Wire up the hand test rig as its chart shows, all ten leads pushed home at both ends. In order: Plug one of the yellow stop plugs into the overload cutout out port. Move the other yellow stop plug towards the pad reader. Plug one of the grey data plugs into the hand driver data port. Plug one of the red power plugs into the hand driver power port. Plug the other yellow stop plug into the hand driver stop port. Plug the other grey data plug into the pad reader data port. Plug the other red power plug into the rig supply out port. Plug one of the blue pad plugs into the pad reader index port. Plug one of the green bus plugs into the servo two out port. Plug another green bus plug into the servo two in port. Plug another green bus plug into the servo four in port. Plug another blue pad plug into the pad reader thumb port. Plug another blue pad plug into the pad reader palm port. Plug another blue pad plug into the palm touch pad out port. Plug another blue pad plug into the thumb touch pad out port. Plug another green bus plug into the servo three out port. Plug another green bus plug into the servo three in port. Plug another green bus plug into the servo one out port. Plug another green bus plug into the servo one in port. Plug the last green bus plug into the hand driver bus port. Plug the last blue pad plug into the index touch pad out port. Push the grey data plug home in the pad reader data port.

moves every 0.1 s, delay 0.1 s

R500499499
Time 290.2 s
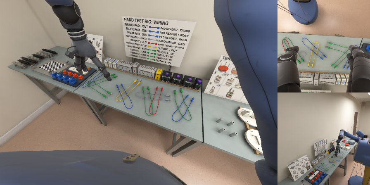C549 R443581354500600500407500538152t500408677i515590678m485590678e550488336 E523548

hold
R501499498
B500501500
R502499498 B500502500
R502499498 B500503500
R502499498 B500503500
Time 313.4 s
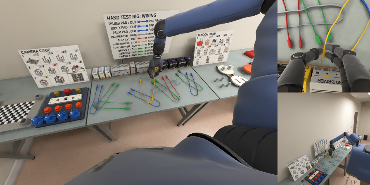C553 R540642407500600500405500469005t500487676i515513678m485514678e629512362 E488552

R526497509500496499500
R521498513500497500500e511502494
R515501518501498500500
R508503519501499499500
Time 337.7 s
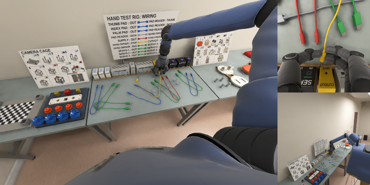C553 R552652421500600500402500482005t500485658i515512660m485513660e633523363 E488552

R497494498500492499500
R497494498499492499500
R497495498499493500500e496496501
R497496499500494500500
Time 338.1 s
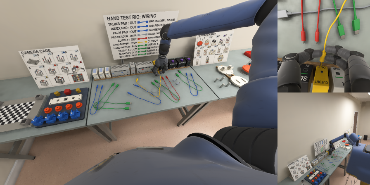C553 R551650421501600499405501470005t500485658i515512660m485513660e632521363 E488552

R498496499500495500500
R499497500500497500500
R499498501
hold
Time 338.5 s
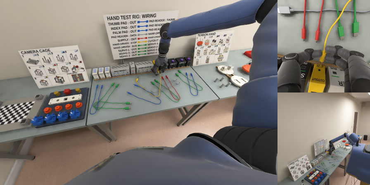C553 R551649421501600499407500463005t500485658i515512660m485513660e631519363 E488552

hold
hold
R499498500
R499498502501500500500
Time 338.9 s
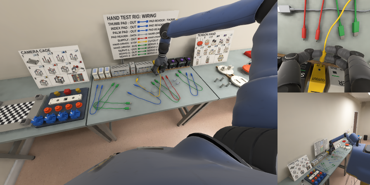C553 R550649421501600499407500463005t500485658i515512660m485513660e630519363 E488552

R498498503
R499498502501500500500
R499498501
hold
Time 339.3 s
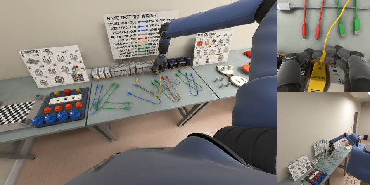C553 R550649423501600500407501463005t500485658i515512660m485513660e630519364 E488552

hold
hold
hold
hold
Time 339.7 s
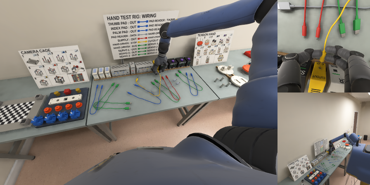C553 R550649423501600500407501463005t500485658i515512660m485513660e630519364 E488552

hold
hold
hold
hold
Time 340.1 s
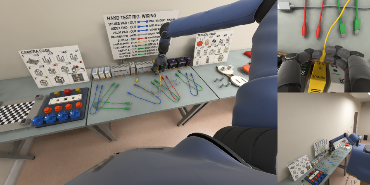C553 R550649423501600500407501463005t500485658i515512660m485513660e630519364 E488552

R499497500
R499497500499499499500
R499497500
R499498501
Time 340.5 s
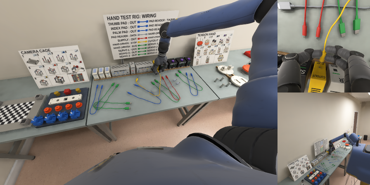C553 R550648423501600500407501463005t500485658i515512660m485513660e629519364 E488552

R500498502
hold
R499498501
R499499501
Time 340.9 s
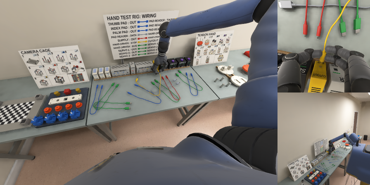C553 R550648424501600499407501462005t500485658i515512660m485513660e629519364 E488552

R499499501
R499498501
R498498502
R498498502
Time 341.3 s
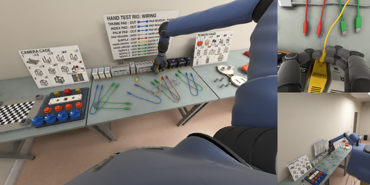C553 R550648425501600499407501462005t500485658i515512660m485513660e628519365 E488552

R499498503
R499498503
R498498503
R498498503
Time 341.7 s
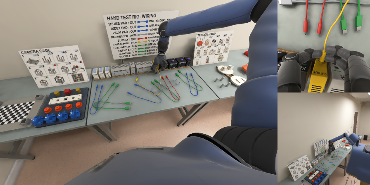C553 R550648426501600499407501462005t500485658i515512660m485513660e627519365 E488552

R498498504
R498498504
R498498504
R499498499
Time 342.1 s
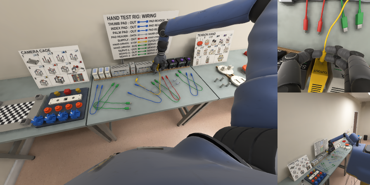C553 R549648428502600499407501463005t500485658i515512660m485513660e626519366 E488552

hold
hold
hold
hold
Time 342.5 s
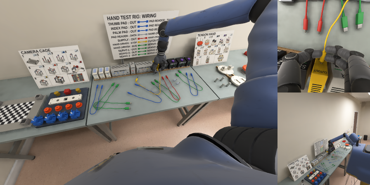C553 R549648428501600499407501463005t500485658i515512660m485513660e627519366 E488552

hold
hold
hold
hold
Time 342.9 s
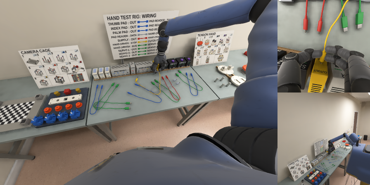C553 R549648428501600499407501463005t500485658i515512660m485513660e627519366 E488552

hold
hold
hold
hold
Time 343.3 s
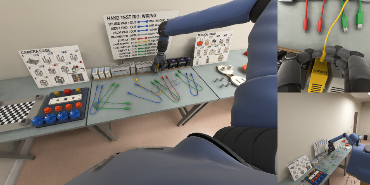C553 R549648428501600499407501463005t500485658i515512660m485513660e627519366 E488552

hold
hold
hold
hold
